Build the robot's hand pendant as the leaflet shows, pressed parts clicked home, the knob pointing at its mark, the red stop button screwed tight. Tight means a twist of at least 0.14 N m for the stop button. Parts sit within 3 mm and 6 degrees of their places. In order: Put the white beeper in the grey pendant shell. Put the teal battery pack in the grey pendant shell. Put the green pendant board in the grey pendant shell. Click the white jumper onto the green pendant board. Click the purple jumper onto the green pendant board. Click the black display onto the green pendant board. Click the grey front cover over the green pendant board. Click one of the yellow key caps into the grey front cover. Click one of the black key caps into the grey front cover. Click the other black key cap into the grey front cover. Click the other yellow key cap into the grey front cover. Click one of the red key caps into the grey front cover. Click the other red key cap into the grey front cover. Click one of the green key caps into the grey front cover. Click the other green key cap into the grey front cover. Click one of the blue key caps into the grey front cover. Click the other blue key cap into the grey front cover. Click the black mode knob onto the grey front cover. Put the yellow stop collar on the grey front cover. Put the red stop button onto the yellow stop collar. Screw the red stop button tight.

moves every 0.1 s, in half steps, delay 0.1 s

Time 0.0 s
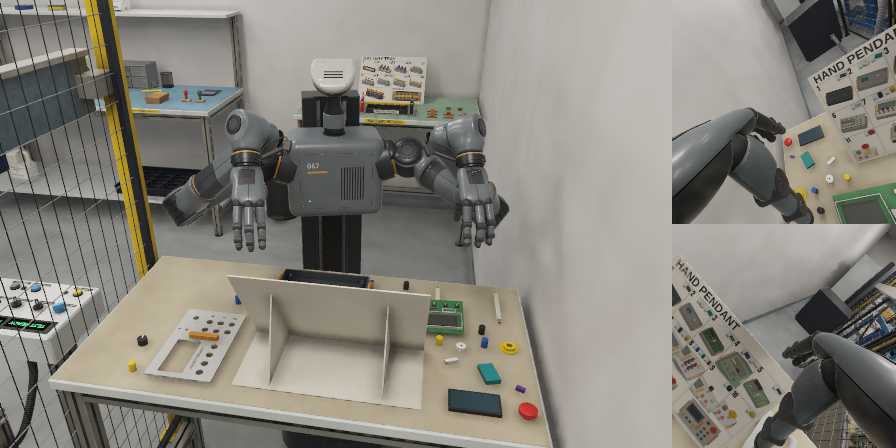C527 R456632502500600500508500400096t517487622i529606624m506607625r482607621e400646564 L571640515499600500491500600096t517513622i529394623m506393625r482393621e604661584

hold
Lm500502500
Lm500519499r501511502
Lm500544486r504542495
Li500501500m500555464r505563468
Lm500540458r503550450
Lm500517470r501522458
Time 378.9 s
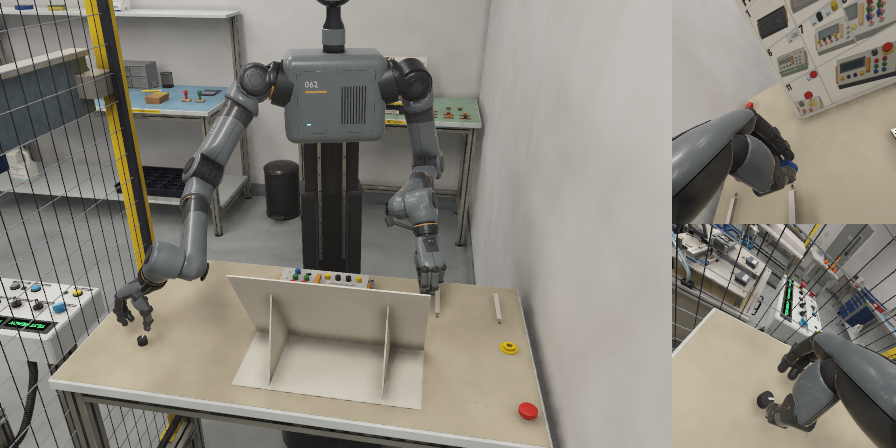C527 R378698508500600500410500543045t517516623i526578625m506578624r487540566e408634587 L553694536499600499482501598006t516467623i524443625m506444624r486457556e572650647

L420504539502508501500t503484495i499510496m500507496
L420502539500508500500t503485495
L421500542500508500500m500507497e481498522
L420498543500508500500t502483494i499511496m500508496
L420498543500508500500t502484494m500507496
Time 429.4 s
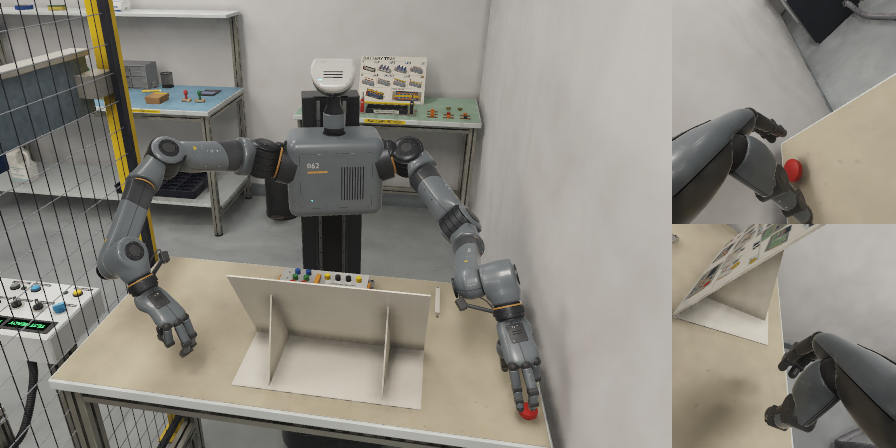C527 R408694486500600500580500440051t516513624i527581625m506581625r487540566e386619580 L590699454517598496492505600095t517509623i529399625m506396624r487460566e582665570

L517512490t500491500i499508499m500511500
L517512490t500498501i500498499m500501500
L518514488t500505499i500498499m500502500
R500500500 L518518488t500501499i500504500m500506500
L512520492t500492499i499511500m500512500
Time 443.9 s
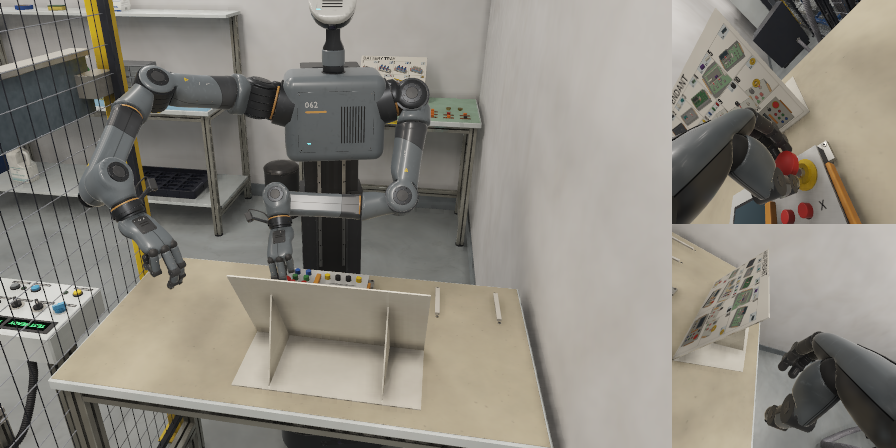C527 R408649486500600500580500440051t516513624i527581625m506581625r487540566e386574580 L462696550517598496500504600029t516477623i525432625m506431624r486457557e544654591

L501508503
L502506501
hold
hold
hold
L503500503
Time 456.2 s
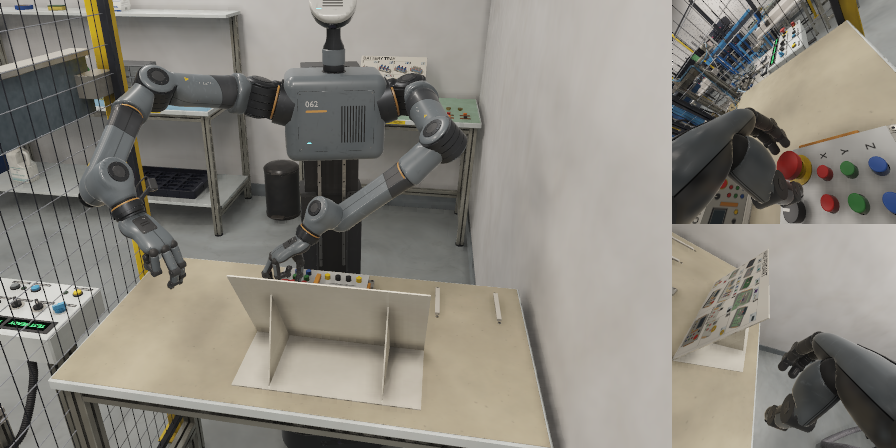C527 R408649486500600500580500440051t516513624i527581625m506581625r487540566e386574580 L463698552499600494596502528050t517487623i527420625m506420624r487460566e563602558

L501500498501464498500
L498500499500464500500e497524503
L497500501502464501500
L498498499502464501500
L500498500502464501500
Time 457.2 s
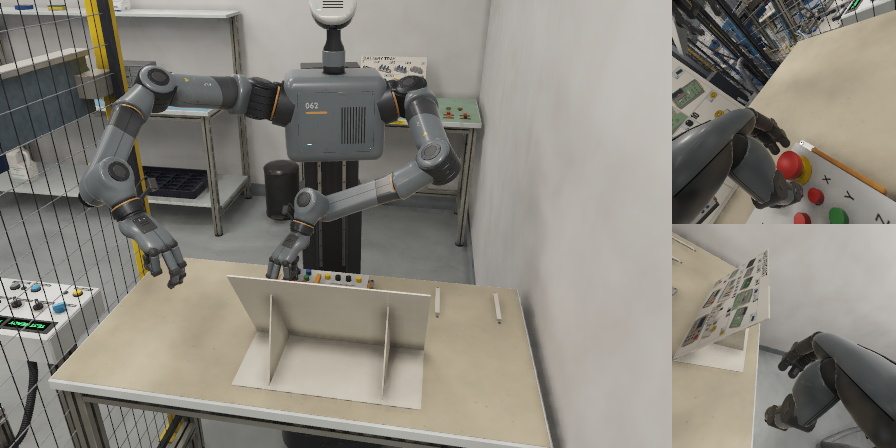C527 R408649486500600500580500440051t516513624i527581625m506581625r487540566e386575580 L463698551501600498556501583050t517487623i527420625m506420624r487460566e561617562

L500500500501464503500
L498500499499464502500e479522508
L500502500500464500500
L498502499502464501500
L500504500501466503500
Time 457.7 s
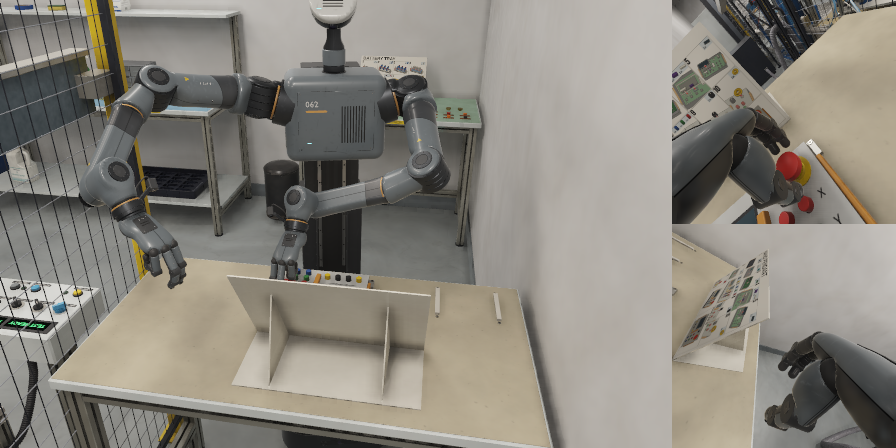C527 R408649486500600500580500440051t516513624i527581625m506581625r487540566e386574580 L463698551500600499525501597050t517487623i527420625m506420624r487460566e556623564

L502504501499472502500
L502502501500480500500
L500500500500488500500
L500500500
hold
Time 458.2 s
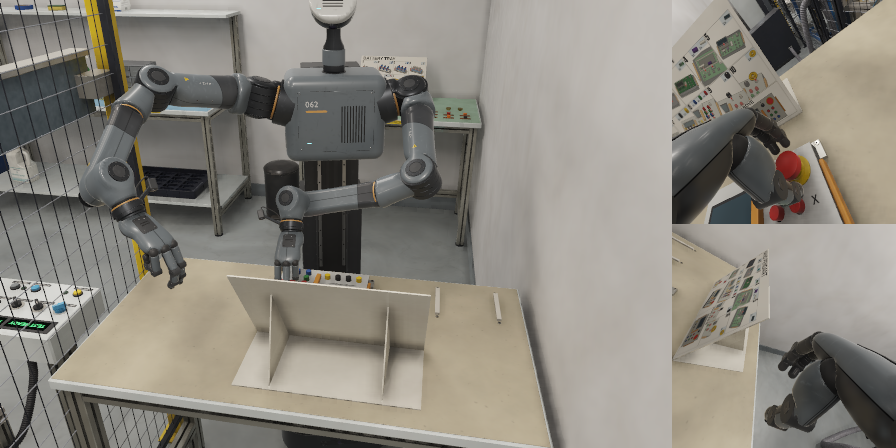C527 R408649486500600500580500440051t516513624i527581625m506581625r487540566e386574580 L463699551499600500502500600050t517487623i527420625m506420624r487460566e552629567

hold
Lt500497500i500503500m500502500
Lt500495500i500505500m500504500
Lt500495500m500504500
Lt500496500i500505500m500504500
Lt500496500i500505500m500504500
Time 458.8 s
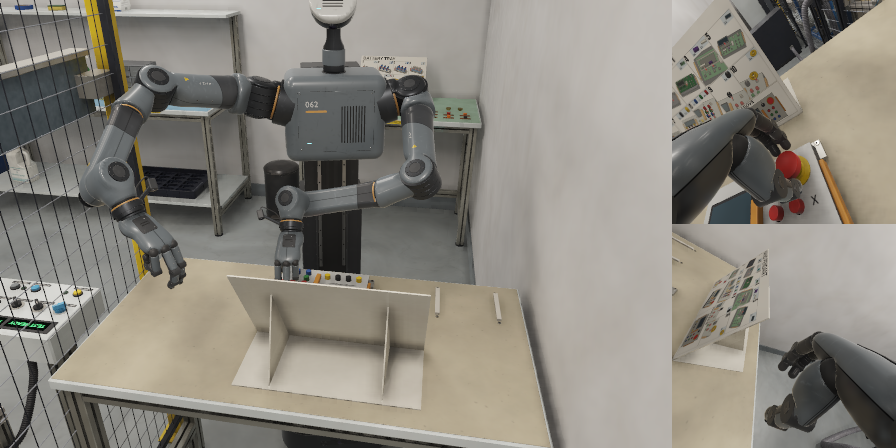C527 R408649486500600500580500440051t516513624i527581625m506581625r487540566e386574580 L463699551499600500501500600041t517482623i526425625m506424624r487460566e552629567

Li500505500m500504500
Lt500496500i500505500m500504500
Lt500496500i500505500m500504500
Lt500501500i500501500m500504500
Lm500504501
Lt500496499i500503499m500500499
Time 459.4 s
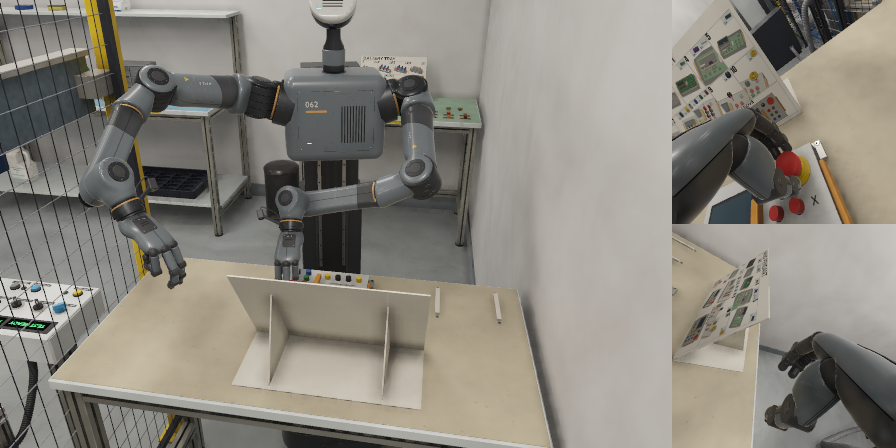C527 R408649486500600500580500440051t516513624i527581625m506581625r487540566e386574580 L463699551499600500501500600033t517480624i526430625m506431624r487460566e552629567

L500504500t501490499i500505499m500501499r500500498
L500504500500502500500t501489499i500505499r500500497
L502504501500508500500m500502499r500500497e503490493
L502504501500516500500t501490498i500506499m500503499r500500497
L500504500500526500500t501489498m500504499r500500497
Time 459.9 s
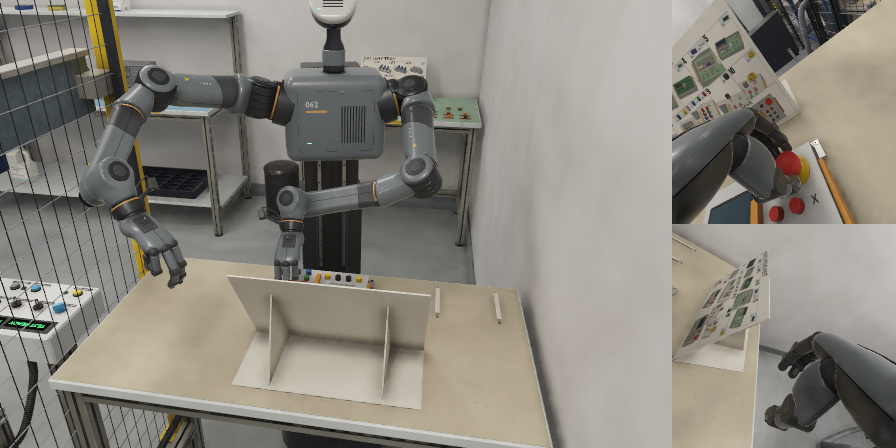C527 R408649486500600500580500440051t516513624i527581625m506581625r487540566e386574580 L463699552499600500506500600030t517478624i526431625m506431624r487460563e553628566

L501504498500534500500i499508498r500500497
L503504499500538500500r500500497
L503504499500540500500t501488497
L501504498500540500500r500499498e521470487
L501504498500538500500
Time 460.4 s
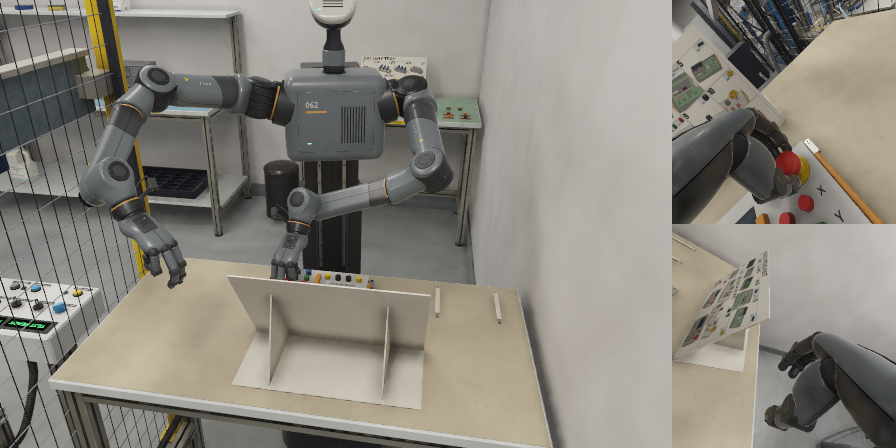C527 R408649486500600500580500440051t516513624i527581625m506581625r487540566e386575580 L463699552499600500537501593030t517478623i525431625m506431624r487460559e558623564

L503504499500538500500
L502502501500538500500t501488498i499506499r500499499
L502502501500538500500
L503502499500540500500e512468492
L504502500500540500500
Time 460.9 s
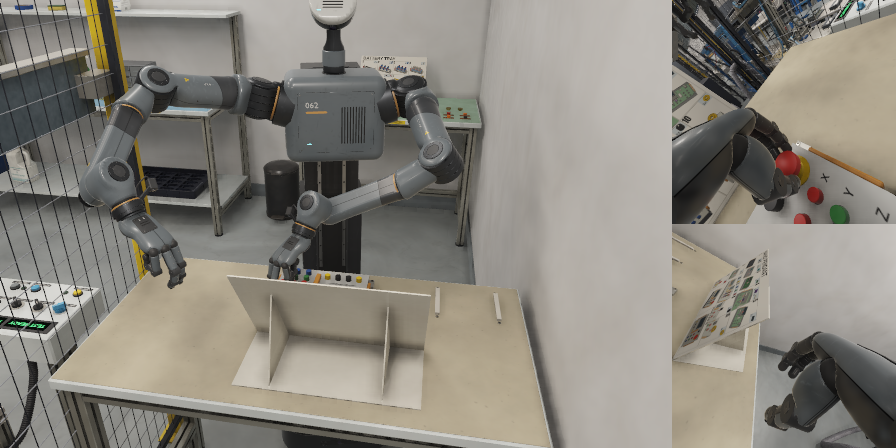C527 R408649486500600500580500440051t516513624i527581625m506581625r487540566e386575580 L463699552499600500567501574030t517478623i526431625m506431624r487458557e563616562

L504502500500538500500
L503502499502538501500
L503504499503538499500
L503504499500538500500
L501504498500538500500
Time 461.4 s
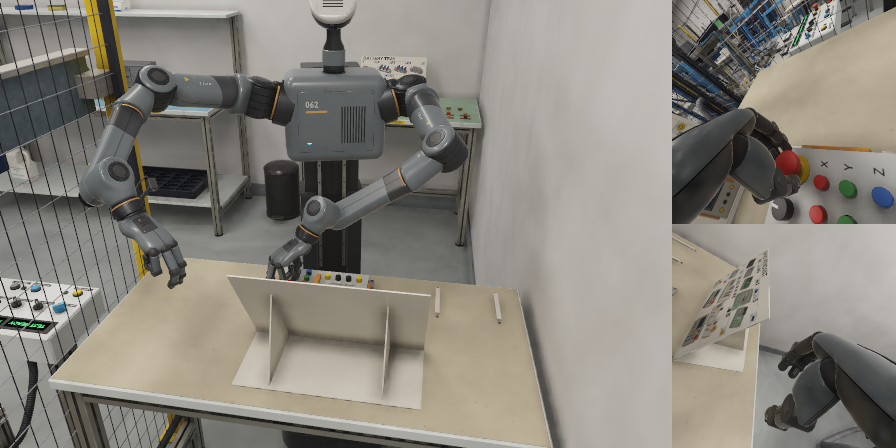C527 R408649486500600500580500440051t516513624i527581625m506581625r487540566e386574580 L463699552499600501589501546030t517477623i526431625m506431624r487458557e565607560

L503504499500538500500
L500504500500540500500
L500504500501540498500
L503502499501538498500
L503504499500538500500
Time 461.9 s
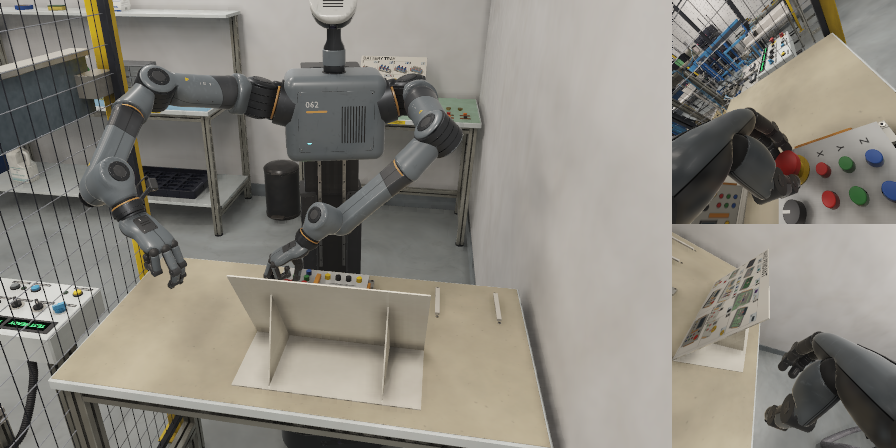C527 R408649486500600500580500440051t516513624i527581625m506581625r487540566e386574580 L462699552499600501599501512030t517477623i526431625m506431624r487458557e559597557

L503504499500538500500
L504504500500538500500
L504504500500538500500
L503504499501540498500
L503504499501540498500e456488505
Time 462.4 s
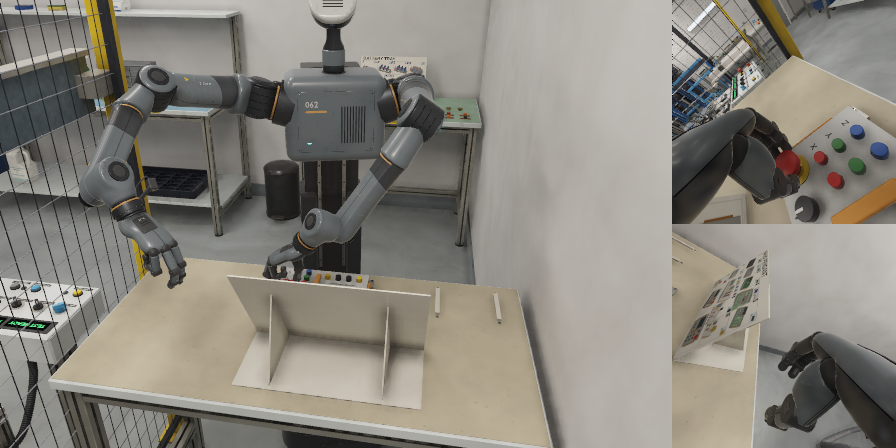C527 R408649486500600500580500440051t516513624i527581625m506581625r487540566e386574580 L462699553499600501597501477030t517477623i526430625m506431624r487458557e548587557

L503504499500538500500
L503504499500538500500
L503504499500540500500e474512504
L503504499500538500500e484520502
L503504499500538500500e488528501
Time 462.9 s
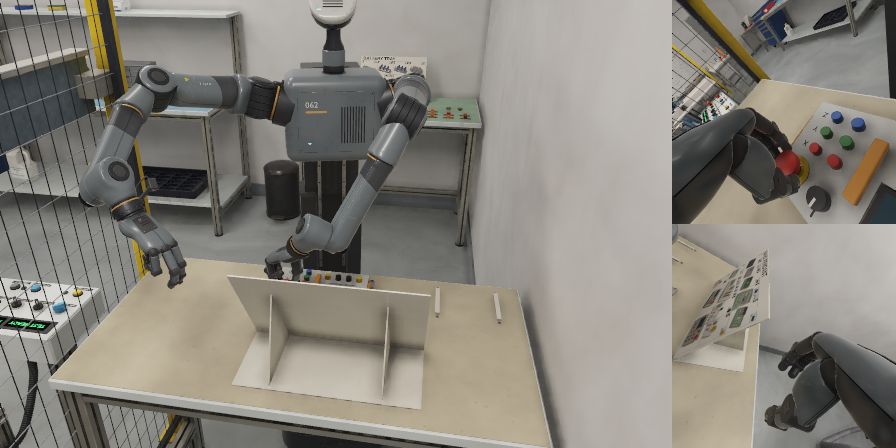C527 R408649486500600500580500440051t516513624i527581625m506581625r487540566e386575580 L463699553499600501583502444030t517477623i526430625m506431624r487458557e539586558

Re499502502 L503504499499540497500e490532502
L503502499499538497500e490536502
L503504499500538500500e489536504
L503504497500538500500t500490498i499509498m500505499r500499499e489538506
L503504497500538500500e486538507
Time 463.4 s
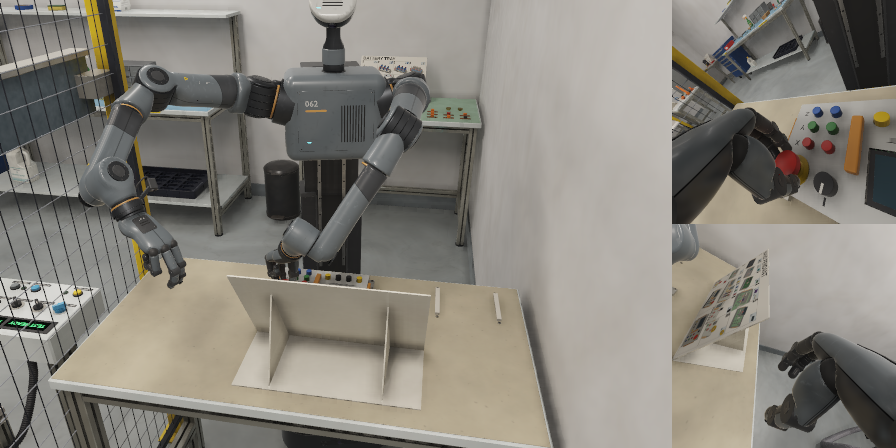C527 R408649486500600500580500440051t516513624i527581625m506581625r487540566e386574580 L463699553499600501558501418030t517477623i526430625m506430624r487458557e536594558

L503504497500538500500e483538508
L503504497498538499500e481536509
L502504496499538497500
L502502496501538498500e474532515
L501502498500530500500
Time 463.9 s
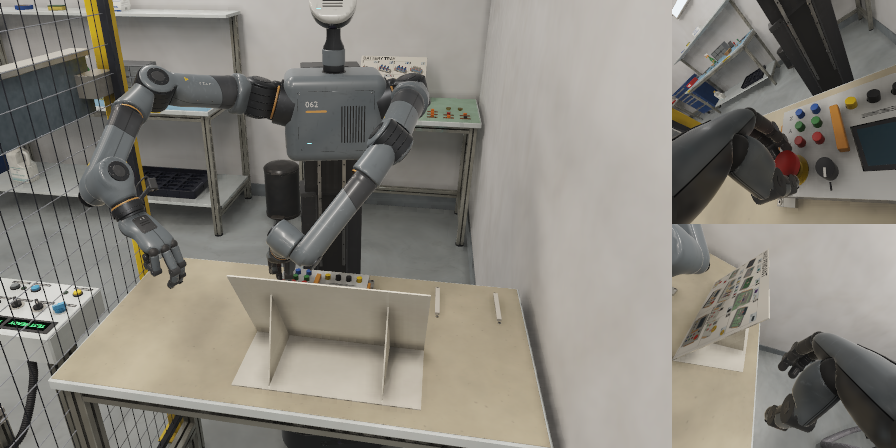C527 R408649486500600500580500440051t516513624i527581625m506581625r487540566e386574580 L463699553500600501526501403030t516477623i526430625m506430624r486457556e531603561

L501504498498522499500e489524510
L501502498498512499500
hold
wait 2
L499500497t502492499i500506499m500504499
Lt501497500i500502500m500501500
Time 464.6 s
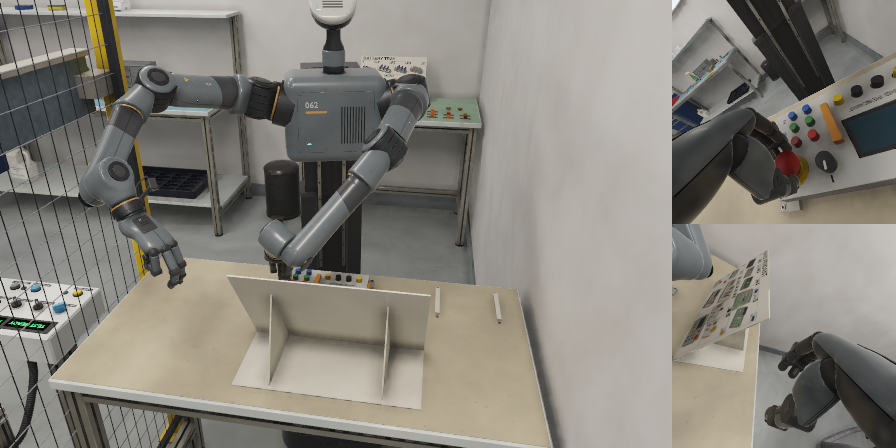C527 R408649486500600500580500440051t516513624i527581625m506581625r487540566e386575580 L463699553501600501513501401030t516477623i526430625m506430624r486457556e528608563

Lt500501500i500499500m500499500
L501500498i500499500m500499500
Lt499502500i500499500m500498500
Lt500503500i500498500m500498500
Lt500506500i501493500m500494500r500501502
Lt500507500i501490499m500492500r500501505
Lt501505500i501494499m500494500r500503506
Lr500502506
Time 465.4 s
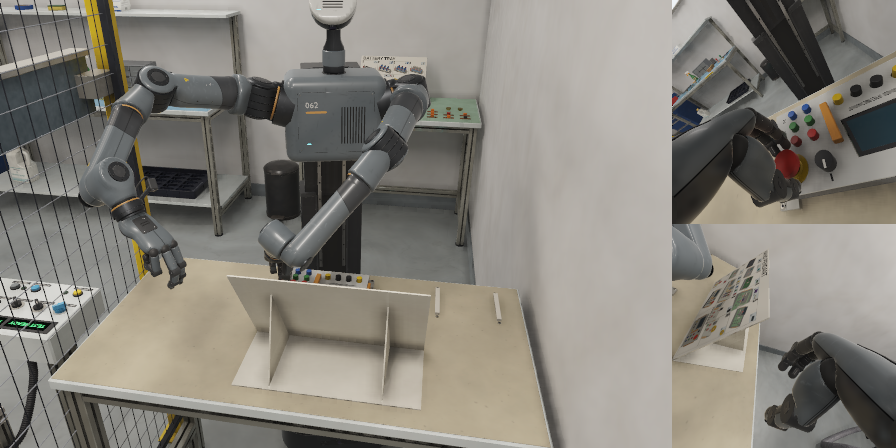C527 R408649486500600500580500440051t516513624i527581625m506581625r487540566e386575580 L463699553501600501513501401045t516484623i526422625m506423625r487458558e528608563

Lr500501505
Lt500501500r500500504
Le504508502
L500498500500494500500
L501496498500484500500e524508495
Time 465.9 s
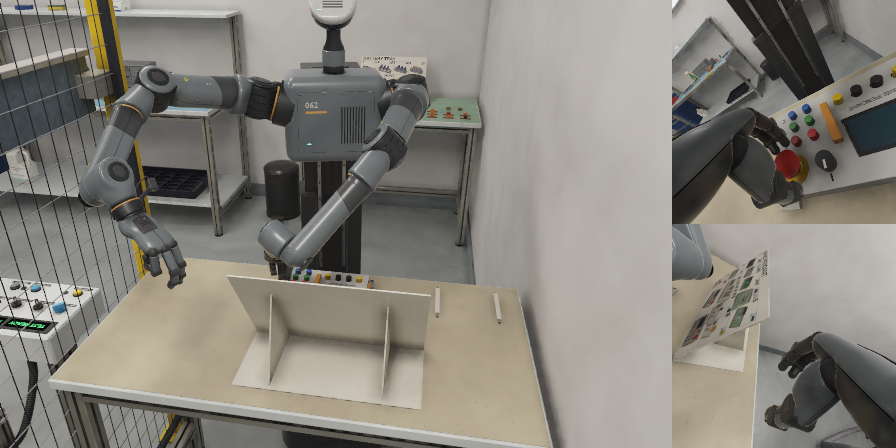C527 R408649486500600500580500440051t516513624i527581625m506581625r487540566e386575580 L463699553501600501513501401050t517486623i527420624m506420625r487460566e529609563

L502496501500472500500
L502496501500466500500
L502496501500464500500
L500496500502462501500
L500498500502462501500
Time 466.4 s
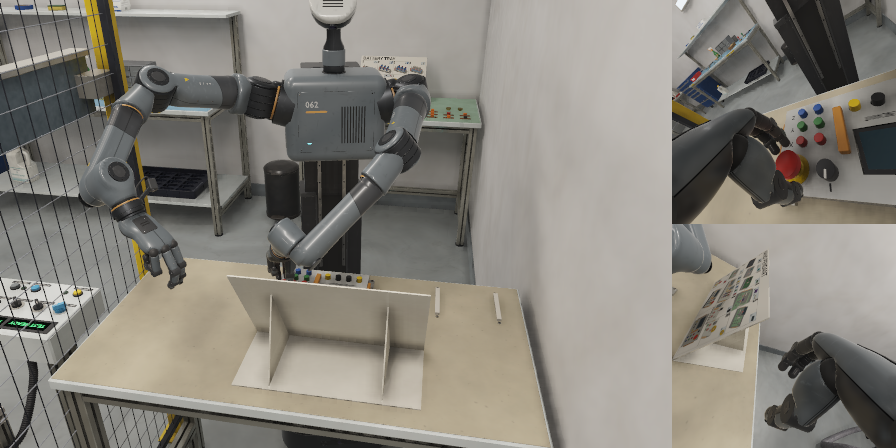C527 R408649486500600500580500440051t516513624i527581625m506581625r487540566e386575580 L463699553501600500537500407050t517486623i527420624m506420625r487460566e537608560

L501500503500462500500
L501498503499462502500
L502498501499462502500
L500500500500462500500
L499500502500464500500
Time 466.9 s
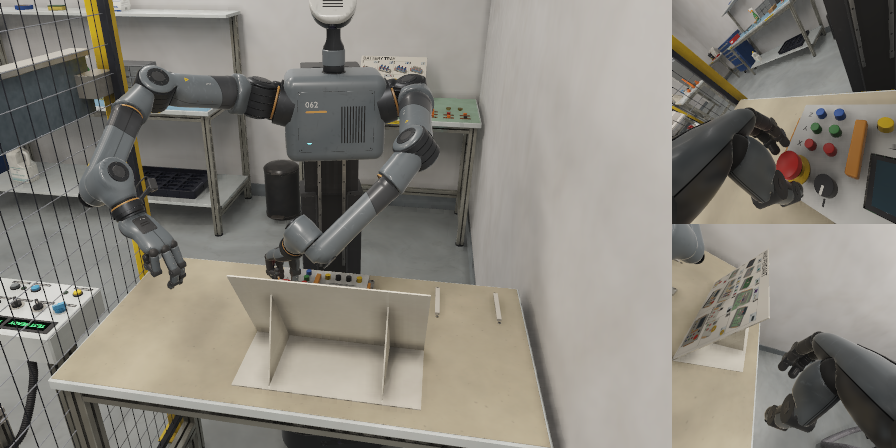C527 R408649486500600500580500440051t516513624i527581625m506581625r487540566e386575580 L463698553500600501568500427050t517486623i527420624m506420625r487460566e548606558

L499500502500464500500
L502500501500462500500
L502500501500462500500
L501500503499464502500
L500500500499464502500
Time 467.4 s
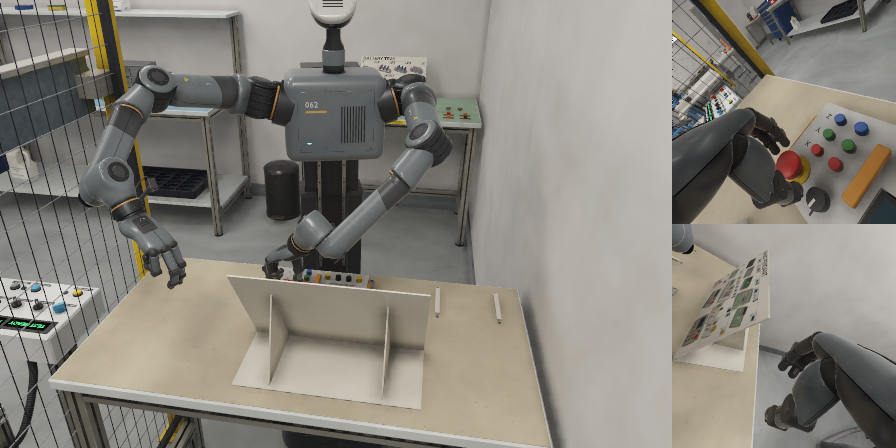C527 R408649486500600500580500440051t516513624i527581625m506581625r487540566e386575580 L463698553500600501589500455050t517486623i527420624m506420625r487460566e555603558

L500500500500462500500
L500500500500462500500
L499500502500464500500
L499500502500464500500
L499500502500462500500
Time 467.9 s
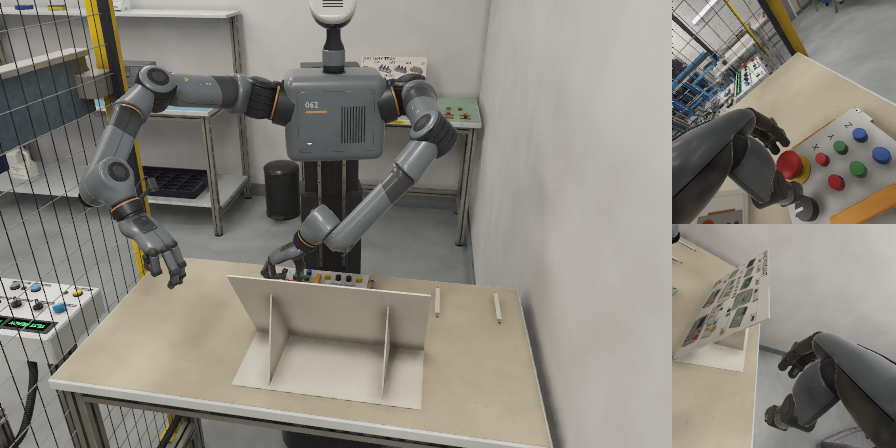C527 R408649486500600500580500440051t516513624i527581625m506581625r487540566e386575580 L463698552500600501599500488050t517486623i527420624m506420625r487460566e556596557

L499500502500462500500
L497500501500462500500
L497500501500464500500
L500498500500464500500
L500498500500462500500e460468507
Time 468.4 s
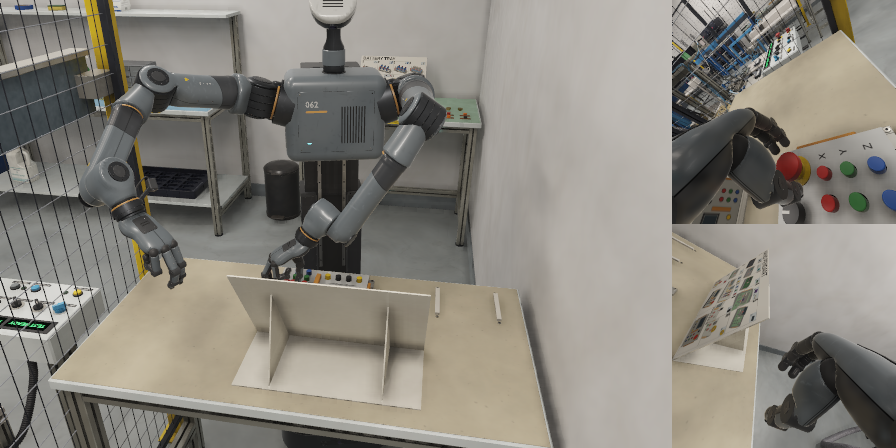C527 R408649486500600500580500440051t516513624i527581625m506581625r487540566e386575580 L462698552499600501597500524050t517486623i527420624m506420625r487460566e548585557

L500498500498462499500e469480506
L502500501498462499500e481490505
L502500501498464499500e488502501
L500498500500464500500e498510499
L497500501500462500500e506522496
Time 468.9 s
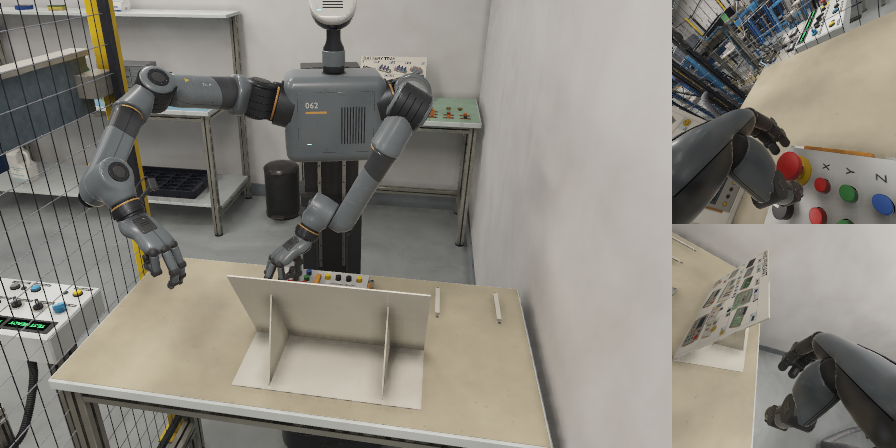C527 R408649486500600500580500440051t516513624i527581625m506581625r487540566e386575580 L463698552499600501582500557050t517486623i527420624m506420625r487460566e541580558

L500500500498462499500e511532496
L500498500498464499500e518538495
L500500500500462500500e521548496
L499500502500462500500e512548499
L499502502500462500500e511552500
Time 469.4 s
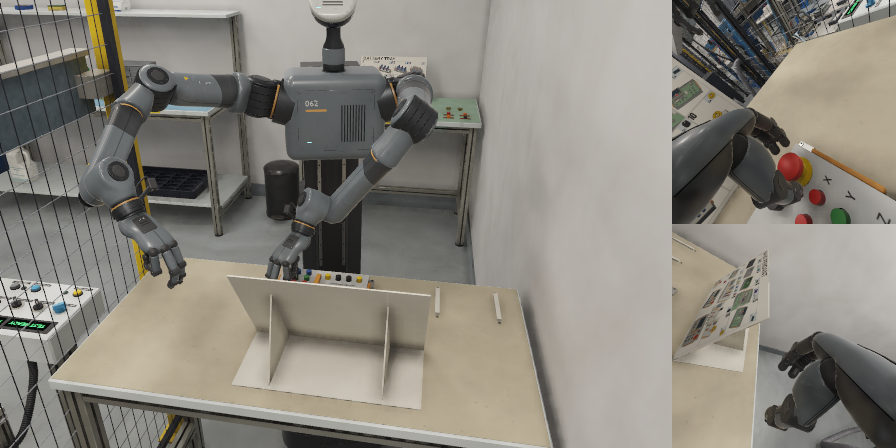C527 R408649486500600500580500440051t516513624i527581625m506581625r487540566e386574580 L463698551499600501557500582050t517486623i527420624m506420625r487460566e545589557

L497500501498464499500
L499502502498464499500
L497502501497462501500
L500506500500462500500
L498504499500464500500
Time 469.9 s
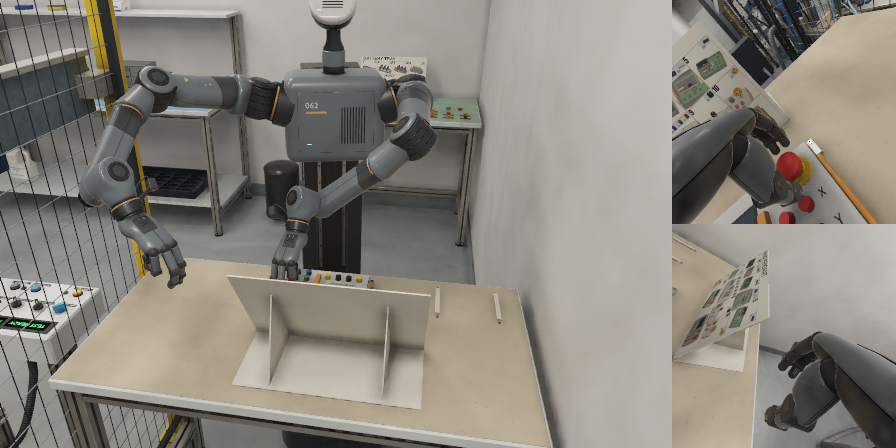C527 R408649486500600500580500440051t516513624i527581625m506581625r487540566e386575580 L463698551499600500525500597050t517486623i527420624m506420625r487460566e544600558

L500504500500470500500
L500504500500478500500
hold
hold
L500498500498500499500
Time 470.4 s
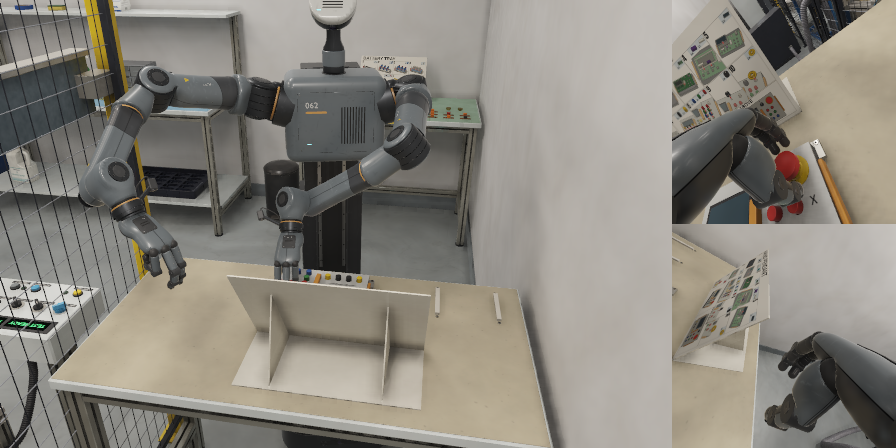C527 R408649486500600500580500440051t516513624i527581625m506581625r487540566e386575580 L463700551499600500502500600050t517486623i527420624m506420625r487460566e541605559

hold
hold
Lt500497500i500503500m500503500
Lt500495500i500505500m500505500
Lt500495500m500505500
Lt500496500i500504500m500505500
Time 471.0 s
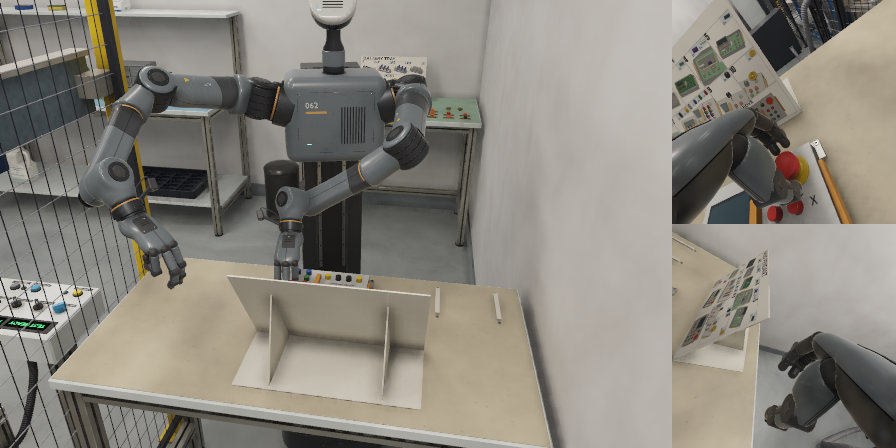C527 R408649486500600500580500440051t516513624i527581625m506581625r487540566e386575580 L463699551499600499502501600045t517484623i526422624m506422625r487460566e541605559

Lt500496500i500504500m500505500
Li500504500m500505500
Lt500496500i500504500m500505500
Lt500496500i500504500m500505500
Lt500501500i500504500m500500499
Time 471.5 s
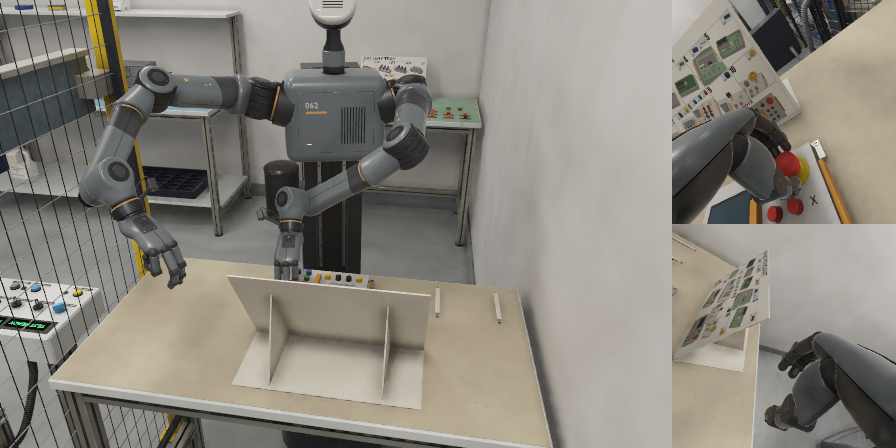C527 R408649486500600500580500440051t516513624i527581625m506581625r487540566e386575580 L463699551499600499502501600034t517479624i526429624m506429625r487460566e541605559

Li500504500m500500499
Lt500497499i500499500m500503499
Lt500491499i500501500m500505499r500500499
L502500501t501489498i500502499m500506499r500500497
hold
L502498501i500503499r500500497
L500496500t500492499r500500497
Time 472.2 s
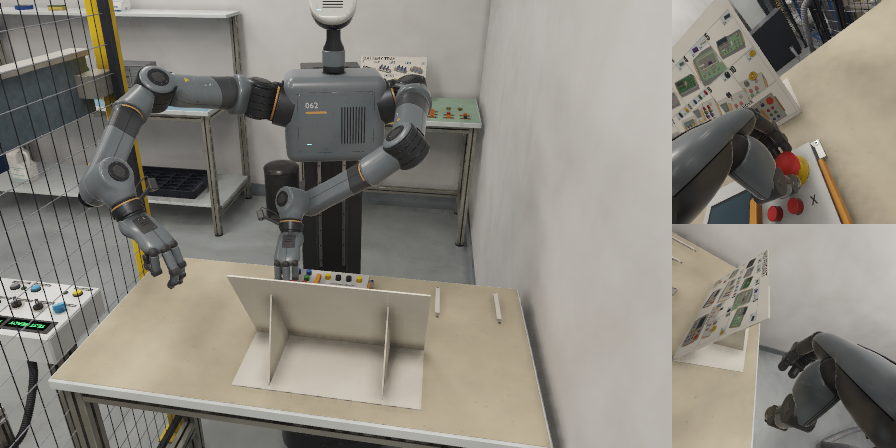C527 R408649486500600500580500440051t516513624i527581625m506581625r487540566e386575580 L463699551499600499502501600030t517478623i526431624m506431625r487460564e541605559

L500494500r500500497
Lt500491498m500506498r500500497
Lr500500497
Lt501490498i500504500m500507498
Lt501489498r500499498
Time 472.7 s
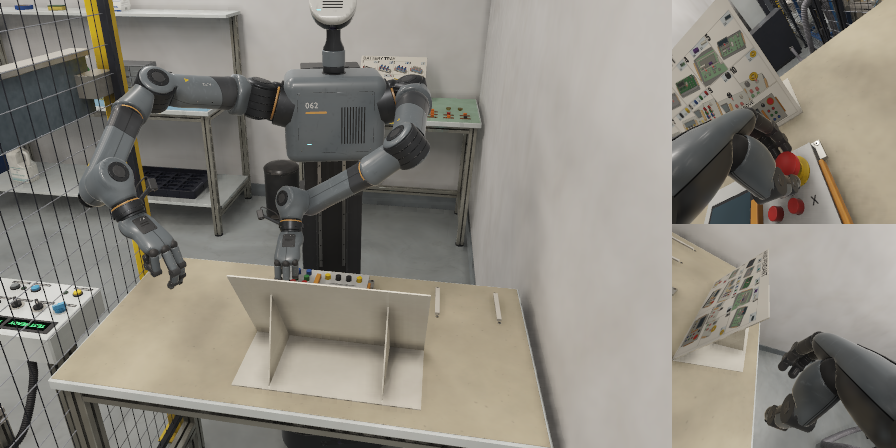C527 R408649486500600500580500440051t516513624i527581625m506581625r487540566e386575580 L463699551499600499502501600030t517478623i526431624m506430625r487460559e541605559

Lt501488498m500508498
L502500501i500504499r500499499
L502502501r500499499
L502504501
L502506501
L502504501500508500500
